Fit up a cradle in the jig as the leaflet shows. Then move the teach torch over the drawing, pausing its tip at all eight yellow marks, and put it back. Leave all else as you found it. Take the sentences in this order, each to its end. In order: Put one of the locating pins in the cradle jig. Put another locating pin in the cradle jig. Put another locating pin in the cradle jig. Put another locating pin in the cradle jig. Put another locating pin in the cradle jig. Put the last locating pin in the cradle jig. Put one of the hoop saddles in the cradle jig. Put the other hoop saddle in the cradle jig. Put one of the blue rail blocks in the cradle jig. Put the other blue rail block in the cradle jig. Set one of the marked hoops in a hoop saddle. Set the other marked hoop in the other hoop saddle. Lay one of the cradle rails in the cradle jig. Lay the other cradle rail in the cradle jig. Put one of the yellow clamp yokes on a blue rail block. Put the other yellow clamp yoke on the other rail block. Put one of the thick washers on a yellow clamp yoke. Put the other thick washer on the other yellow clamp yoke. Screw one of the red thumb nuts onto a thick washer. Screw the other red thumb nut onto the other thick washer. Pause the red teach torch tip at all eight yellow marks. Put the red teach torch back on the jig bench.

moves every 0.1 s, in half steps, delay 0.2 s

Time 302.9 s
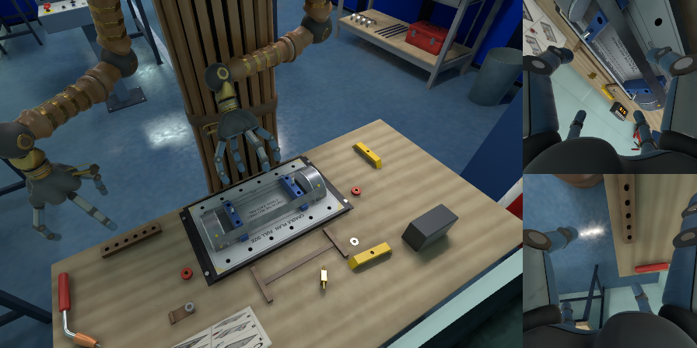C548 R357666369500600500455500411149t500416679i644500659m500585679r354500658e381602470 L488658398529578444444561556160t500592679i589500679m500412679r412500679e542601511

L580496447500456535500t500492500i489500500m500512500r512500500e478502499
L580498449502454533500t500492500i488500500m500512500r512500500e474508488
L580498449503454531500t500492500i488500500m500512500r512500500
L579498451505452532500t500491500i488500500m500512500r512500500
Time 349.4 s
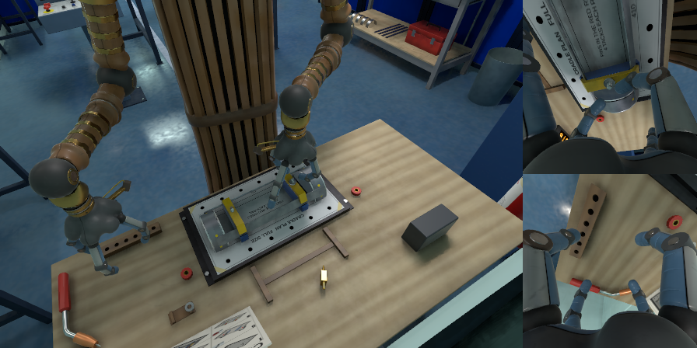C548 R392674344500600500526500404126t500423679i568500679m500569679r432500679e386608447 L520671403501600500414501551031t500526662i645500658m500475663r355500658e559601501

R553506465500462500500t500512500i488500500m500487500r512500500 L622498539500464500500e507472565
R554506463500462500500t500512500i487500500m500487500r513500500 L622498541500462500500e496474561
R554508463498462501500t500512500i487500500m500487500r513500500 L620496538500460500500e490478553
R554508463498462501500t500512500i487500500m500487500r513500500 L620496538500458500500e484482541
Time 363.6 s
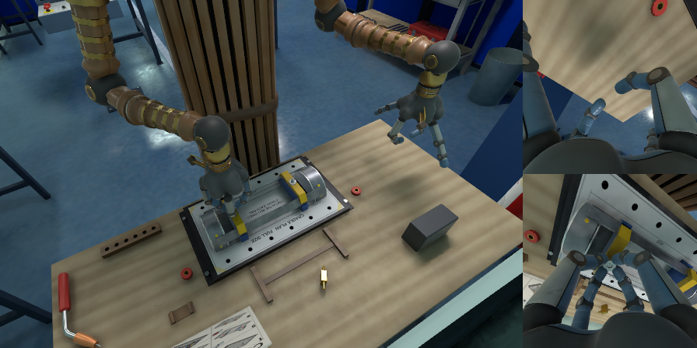C548 R466675377501600499597499523019t500481679i518500678m501520680r479500679e380606437 L611666430500600500409500458031t500526662i646500657m500475663r355500658e554596517

R500496500
R500498498
hold
hold
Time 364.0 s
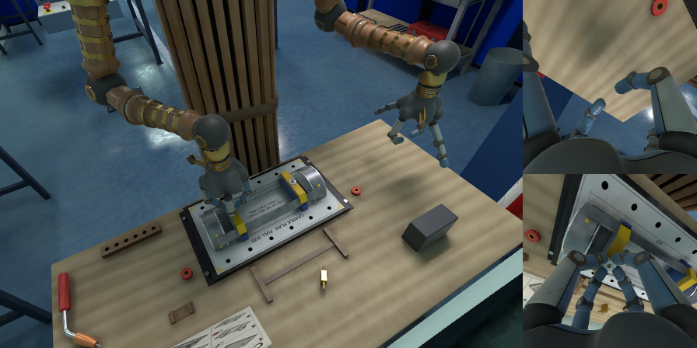C548 R466675377501600499597499523019t500481679i518500678m501520680r479500679e381607437 L611666430500600500409500458031t500526662i646500657m500475663r355500658e554596517

R496504501
R495508503
R497510503
R498510501
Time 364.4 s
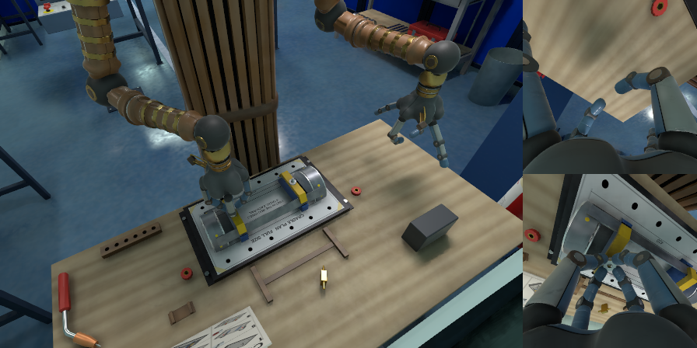C548 R466675376501600499597499523019t500481679i518500678m501520680r479500679e381607437 L611666430500600500409500458031t500526662i646500657m500475663r355500658e554596517

R498508501
R498508501
R498510501
R498508501
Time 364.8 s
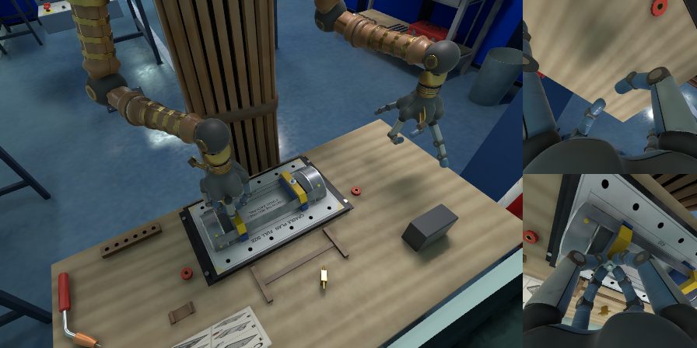C548 R466678376501600499597499523019t500481679i518500678m501520680r479500679e381607437 L611666430500600500409500458031t500526662i646500657m500475663r355500658e554596517

R497498503
hold
hold
hold
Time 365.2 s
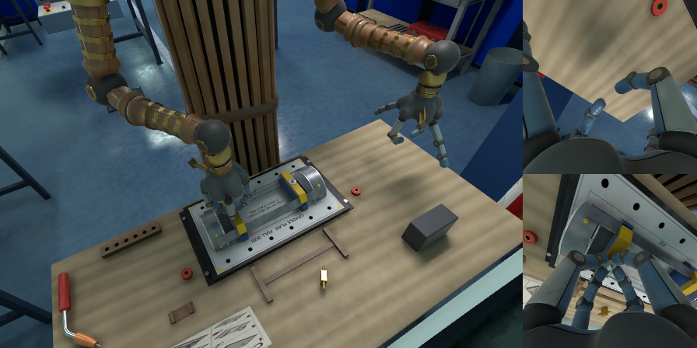C548 R466678376501600499597499523019t500481679i519500679m501520680r480500679e381607437 L611666430500600500409500458031t500526662i646500657m500475663r355500658e554596517

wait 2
Rt499504498i497501499m499493497r507500497
Rt500501500i499500500m500499500r501500500
Rt500499500i501500500m500501500r499500500
Rt500499500i501500500m500501500r498500500
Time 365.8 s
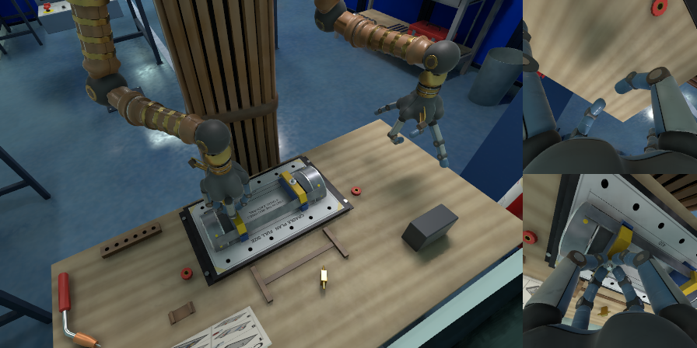C548 R466678376501600499597499523020t500481680i519500679m501521680r480500679e381607437 L611666430500600500409500458031t500526662i646500657m500475663r355500658e554596517

Rt500498499i502500499m500502499r498500499
Rt500497499i503500499m500503499r497500499
Rt500493500i507500500m500506500r493500500
Rt500495500i505500501m499504500r496500500
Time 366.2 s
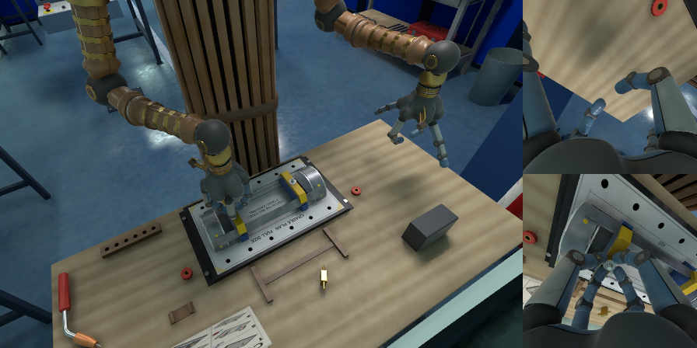C548 R466678376501600499597499523024t500479680i521500679m501522680r478500679e381607437 L611666430500600500409500458031t500526662i646500657m500475663r355500658e554596517

hold
Ri501500500
R498488501
R500462502
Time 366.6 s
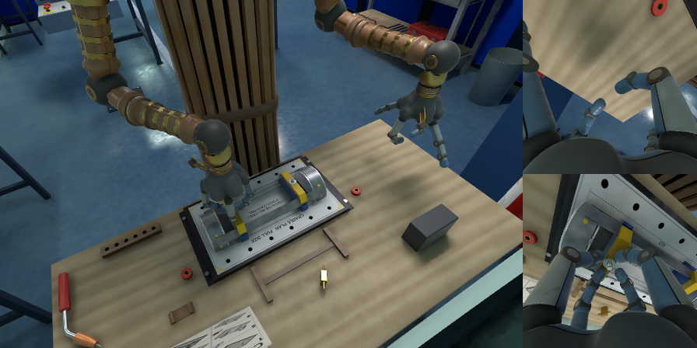C548 R466678376501600499597499523034t500473679i526500679m500527679r473500679e381607437 L611666430500600500409500458031t500526662i646500657m500475663r355500658e554596517

R500456502m500500499
R500476502
hold
hold
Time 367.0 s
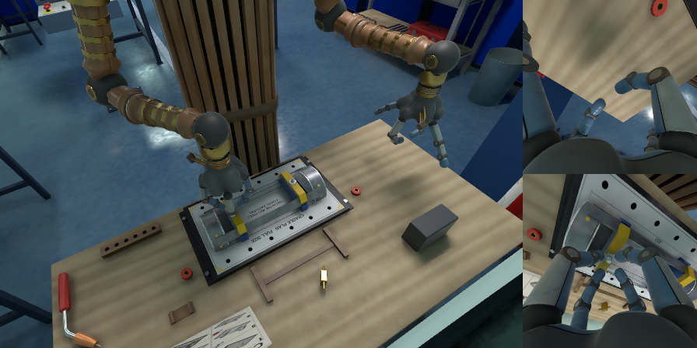C548 R466671376501600499597499523034t500473679i526500679m500527679r473500679e381607437 L611666430500600500409500458031t500526662i646500657m500475663r355500658e554596517

hold
R479498483500504500500t500495499i505500500m500505500r495500500
R462496460500510500500t500493499i507500500m500507500r493500500
R447496445500518500500t500494500
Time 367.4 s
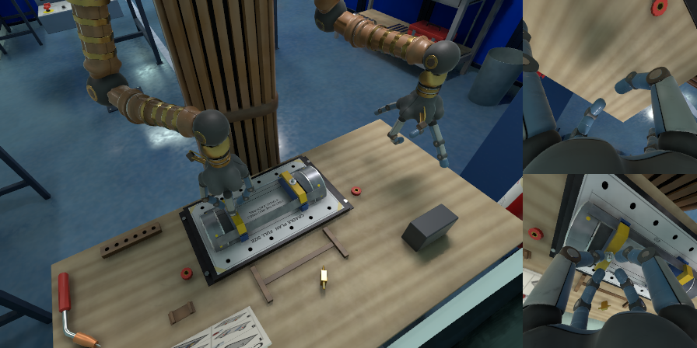C548 R465671375501600499598499522036t500472679i527500679m500528678r472500679e381607438 L611666430500600500409500458031t500526662i646500657m500475663r355500658e554596517

R439496435500522500500
R432496423500528500500
R432496414500532500500i501500500e528508492
R432502412500532500500
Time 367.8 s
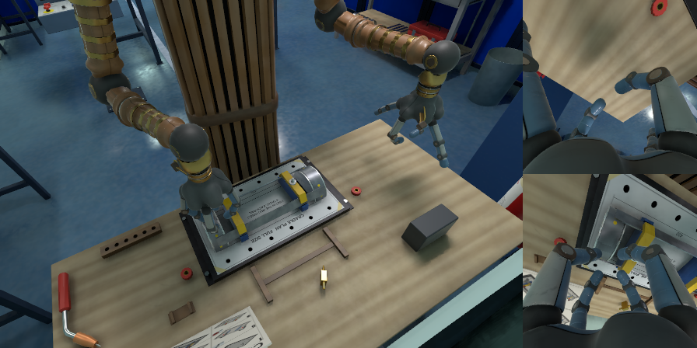C548 R452670360501600499600499505048t500466679i533500679m500533679r466500679e384607439 L611666430500600500409500458031t500526662i646500657m500475663r355500658e554596517

R431510416500532502500
R435522427498530501500
R446534440498524501500
R464542461498518501500
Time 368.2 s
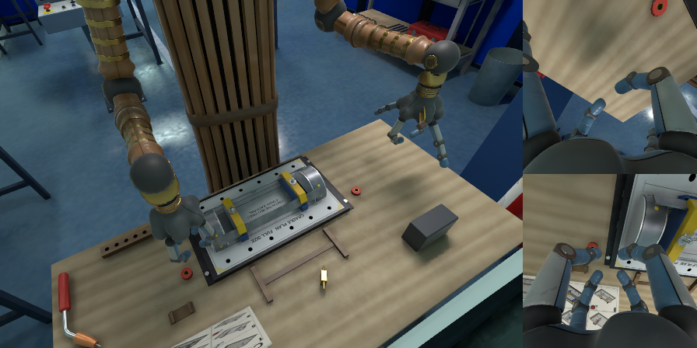C548 R438673341501600501598499481048t500466679i534500679m500534679r466500679e394610436 L611666429500600500409500458031t500526662i646500657m500475663r355500658e554596517

R482544481498512501500
R491526494
R496508499
hold
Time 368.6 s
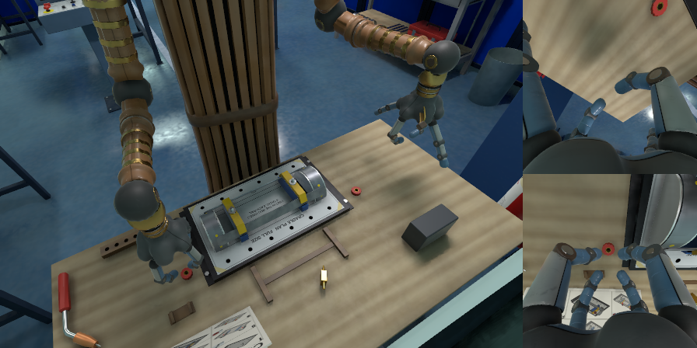C548 R433681335501600501596499471048t500466679i534500679m500534679r466500679e400610434 L611666430500600500409500458031t500526662i646500657m500475663r355500658e554596517

hold
R498520501
R494544499
R496558499
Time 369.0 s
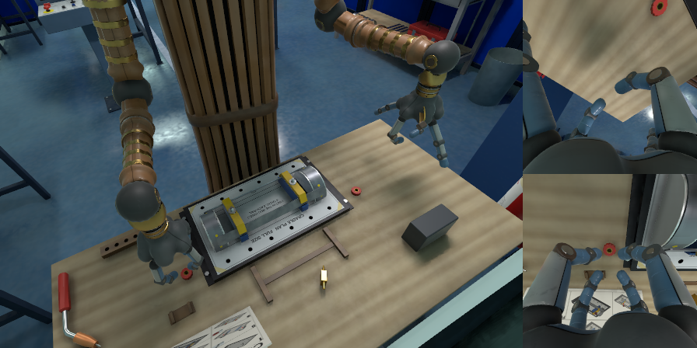C548 R433682335501600500596499472048t500466679i534500679m500534679r466500679e400610434 L611666430500600500409500458031t500526662i646500657m500475663r355500658e554596517

R498562500
R498552501
R498538501
R498520501
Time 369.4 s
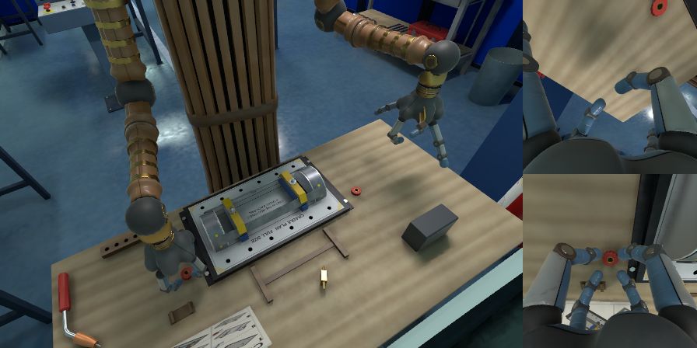C548 R432696335501600500596500472048t500466679i534500679m500534679r466500679e402611433 L611666430500600500409500458031t500526662i646500657m500475663r355500658e554596517

R498504501498502500500
hold
hold
Rt500503500i497500500m500498500r503500500
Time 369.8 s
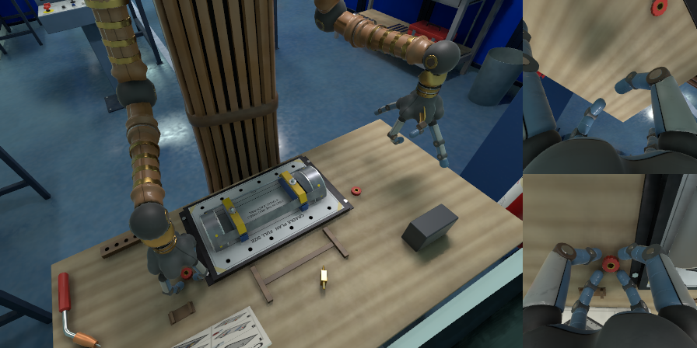C548 R432699335501600499596499471048t500466679i534500679m500534679r466500679e403611433 L611666430500600500409500458031t500526662i646500657m500475663r355500658e554596517

Rt500505500i495500500m500496500r505500500
Rt500505500m500496500r505500500
Rt500505500i495500500m500496500r505500500
Rt500505500i495500500m500496500r505500500
Rt500505500i495500500m500496500r505500500
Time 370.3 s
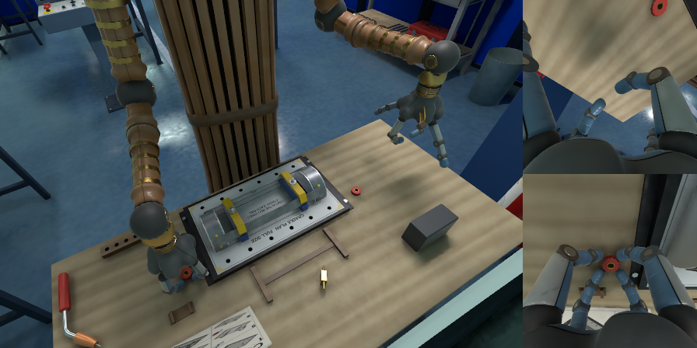C548 R432699335501600499596499471039t500471679i529500679m500530679r471500679e402611433 L611666430500600500409500458031t500526662i646500657m500475663r355500658e554596517

Rt500505500i495500500m500495500r506500500
Rt500505500i498500500m500495500r506500500
Rt500504498i494500497m500495498r506500497
Rt500510494i484500491m500486492r515500491
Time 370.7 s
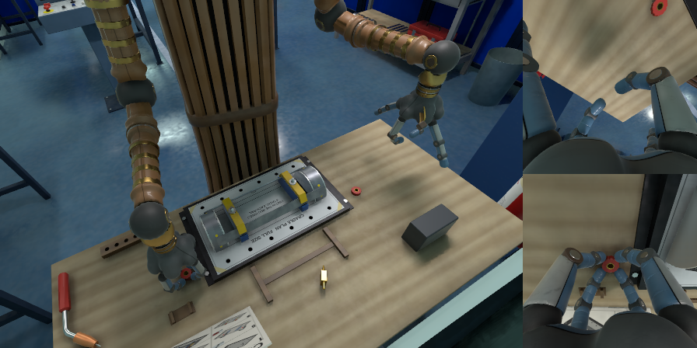C548 R432699335501600499596499471030t500476680i525500680m500526679r475500680e402611433 L611666430500600500409500458031t500526662i646500657m500475663r355500658e554596517

Rt500515491i477500487m500479487r522500486
Rt500514492i479500488
Rr521500488
Rt500514492i479499488r521500488
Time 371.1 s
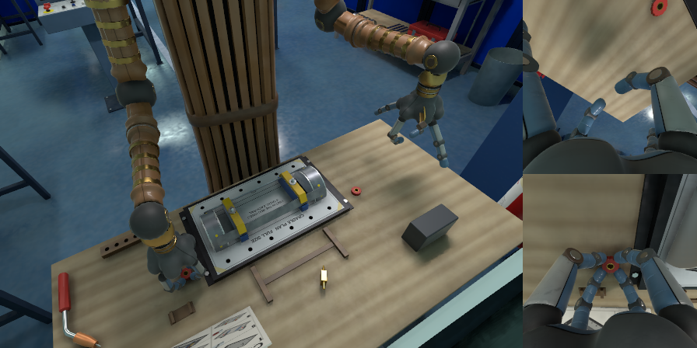C548 R432699335501600499596499471027t500478678i524500678m500525678r477500678e402611433 L611666430500600500409500458031t500526662i646500657m500475663r355500658e554596517

Ri478499488m501479489r522500488
hold
Rt500515491i477499487m501479488r523500487
R498496501500498500500m501478488
R499480504500496500500
R499458506500492500500e479498501
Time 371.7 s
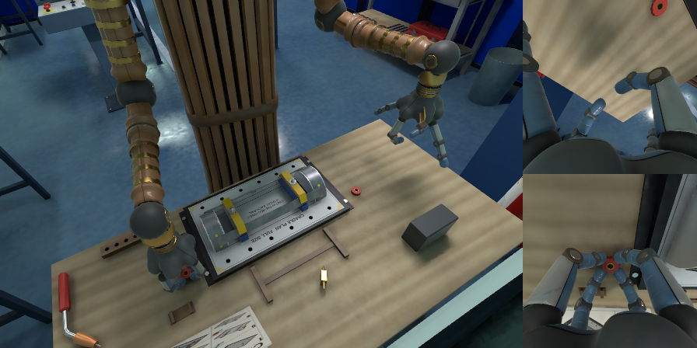C548 R432699335501600499596499471027t500478678i524500678m500525678r477500678e402611433 L611666430500600500409500458031t500526662i646500657m500475663r355500658e554596517

R499438506500478500500
R503426507500466500500
R507422512500456500500
R516424520500450500500
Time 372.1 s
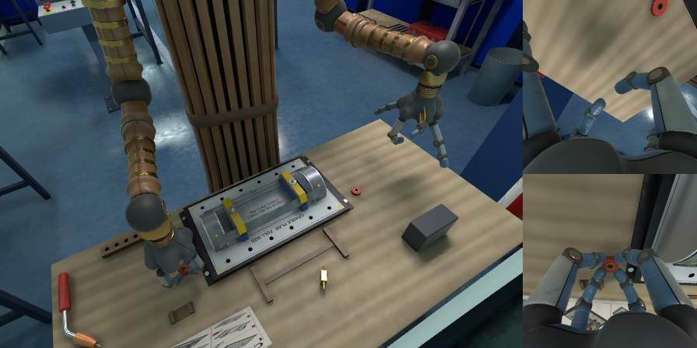C548 R433690335500600499598500480027t500478678i524500678m500525678r477500678e398610434 L611666430500600500409500458031t500526662i646500657m500475663r355500658e554596517

R523432532502448500500
R530442540502448500500
R534456547502448499500e462492497
R540470550502448499500
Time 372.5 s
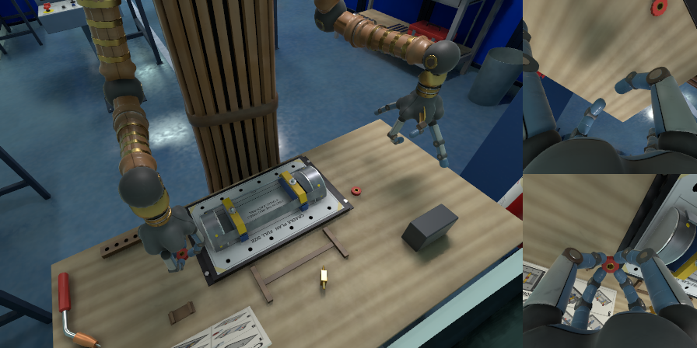C548 R436674340500600499599500516027t500478678i523500678m500525678r477500678e392609435 L611666430500600500409500458031t500526662i646500657m500475663r355500658e554596517

R543480555500448500500
R544488557500448500500r524501487
R544496559502448499500
R546500560502448499500
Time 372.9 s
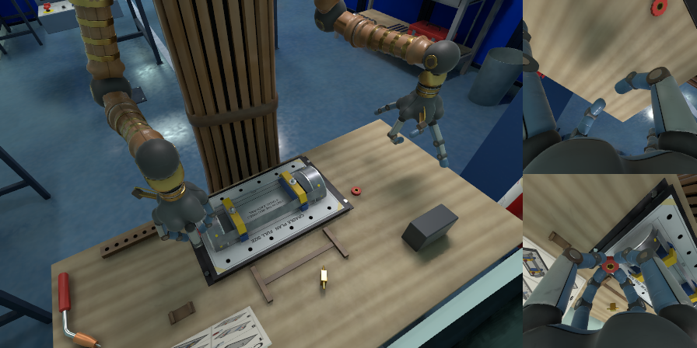C548 R445666351500600499585501553027t500478678i523500678m500525678r477500678e383607434 L611666430500600500409500458031t500526662i646500657m500475663r355500658e554596517

R549500563502448499500
R551498565500450498500
R549500565500454498500
R543506561502462500500e492496482
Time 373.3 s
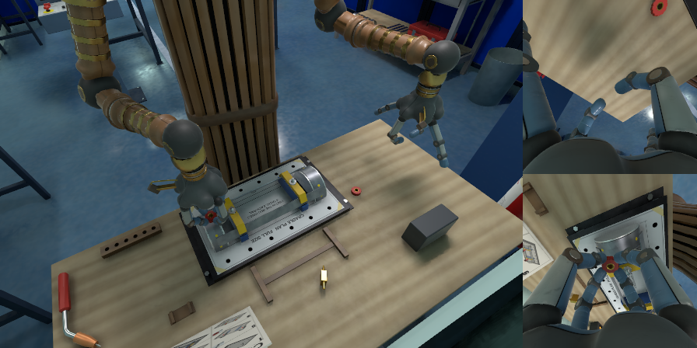C548 R456666364500600500557500582027t500478678i523500678m500525678r477500678e378605432 L611666430500600500409500458031t500526662i646500657m500475663r355500658e554596517

R529518542502474500500
R514530520500486498500
R503522507
R497506503
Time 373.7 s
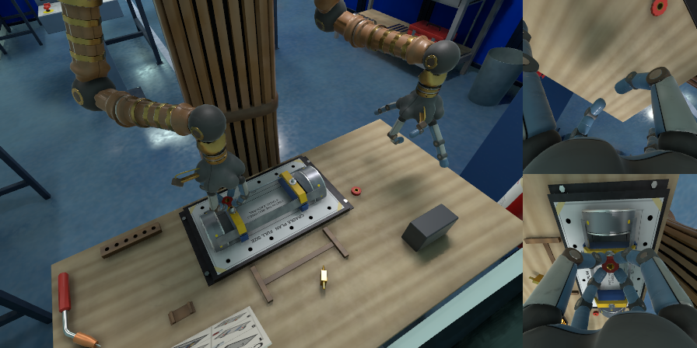C548 R465668376500600500530500595027t500478678i523500678m500525678r477500678e376605429 L611666430500600500409500458031t500526662i646500657m500475663r355500658e554596517

hold
hold
hold
R497498497500500498500
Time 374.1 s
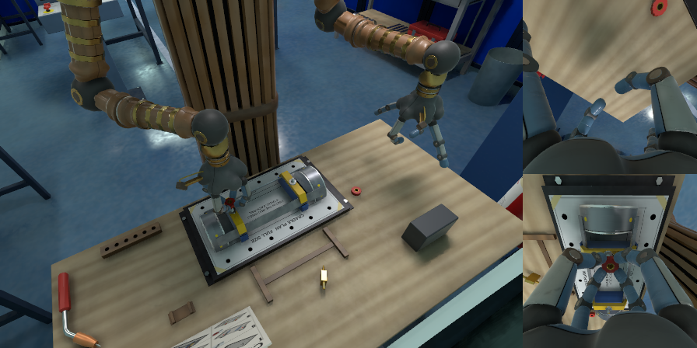C548 R466671377501600500529500596027t500478678i524500678m500525678r477500678e375604429 L611666430500600500409500458031t500526662i646500657m500475663r355500658e554596517

R497498493
R497500495502500499500
hold
R498504501
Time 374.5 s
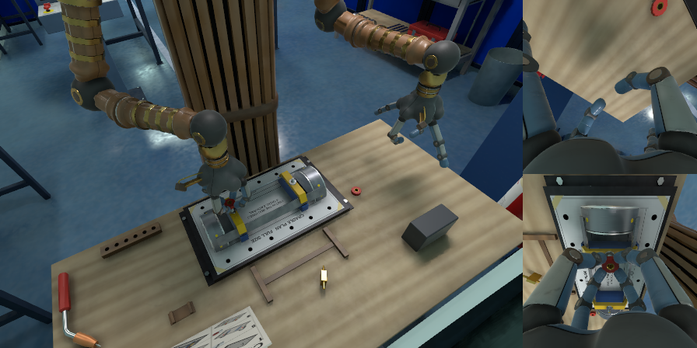C548 R466671376502600501528499596027t500478678i524500678m500525678r477500678e376604429 L611666430500600500409500458031t500526662i646500657m500475663r355500658e554596517

R497508503
R498510501
R498510500
R498510501
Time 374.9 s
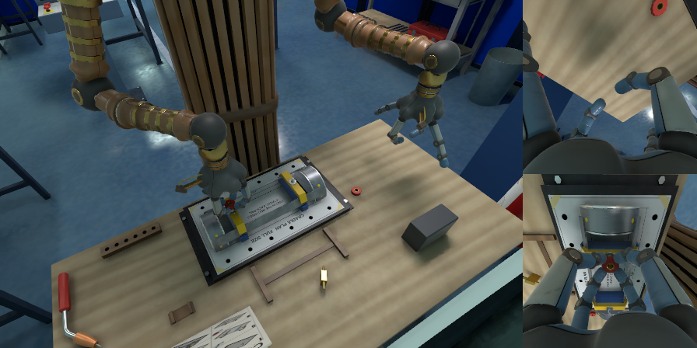C548 R466672376502600501528498596027t500478678i524500678m500525678r477500678e376604429 L611666430500600500409500458031t500526662i646500657m500475663r355500658e554596517

R497510503
R495510503
R495508503
hold
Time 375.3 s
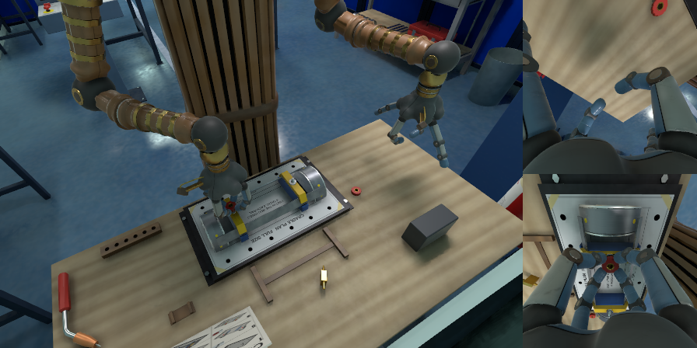C548 R466675376502600501528498596027t500478678i523500678m500525678r477500678e376604429 L611666430500600500409500458031t500526662i646500657m500475663r355500658e554596517

R495502503t500515492i477498487r525500485
hold
hold
R498500501
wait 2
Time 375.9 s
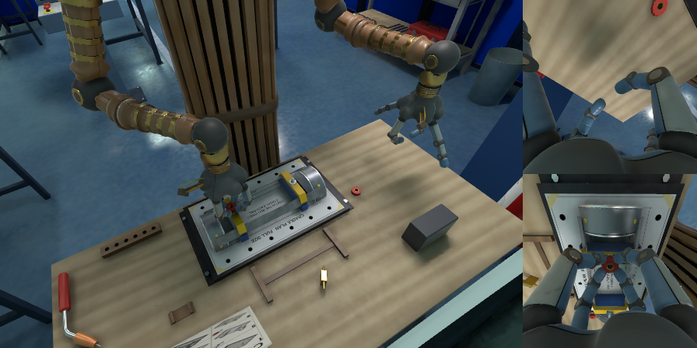C548 R466675376502600501528499596027t500478678i523500678m500525678r477500678e376605429 L611666430500600500409500458031t500526662i646500657m500475663r355500658e554596517

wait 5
R496500501500544500500
R493500503500588500500t500514492i479499488m501479488r523501486
R493500503500602500500
R495500503500604500500t500513493i480499489m501480489r523500487
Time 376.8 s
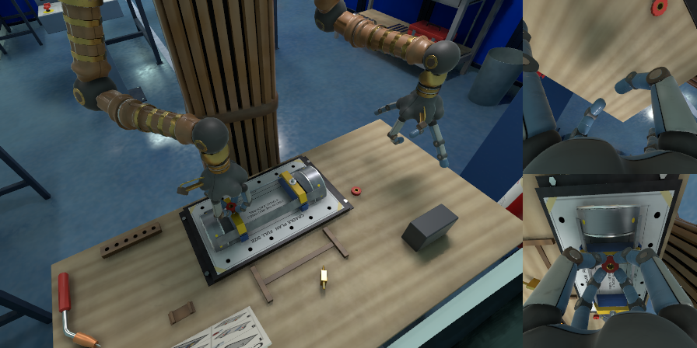C548 R466675376502600501550498587027t500478678i523500678m500525678r477501678e378606433 L611666430500600500409500458031t500526662i646500657m500475663r355500658e554596517

R496500501500604500500e518506527
R496500501500604500500
R496500501500602500500
R496500499500600500500
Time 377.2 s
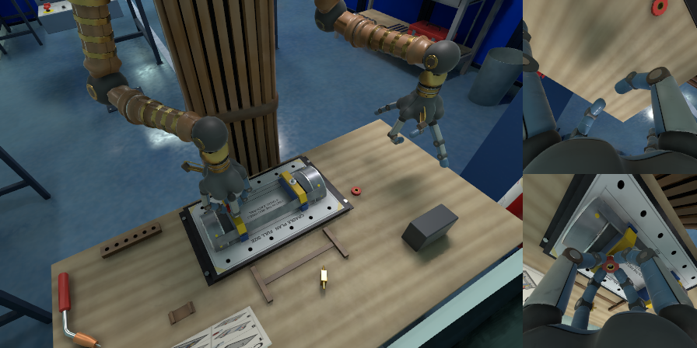C548 R466675376502600499597498525027t500478678i523500678m501525678r477501678e382607440 L611666430500600500409500458031t500526662i646500657m500475663r355500658e554596517

R496500499500600502500
R498500500500598502500i479500489m498480489r521498488e519504515
R498500500500598500500
R496500499500600500500
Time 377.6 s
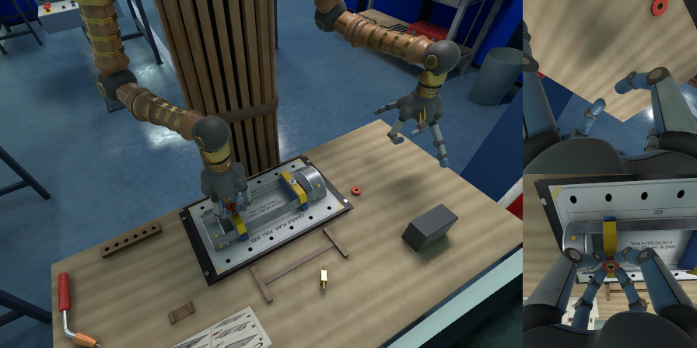C548 R466675376500600498591499458027t500478678i524499678m502525678r477501678e386608444 L611666430500600500409500458031t500526662i646500657m500475663r355500658e554596517

R496500499498600500500
R496500499498598500500
R497500497500598500500e517502508
R497500497500598500500
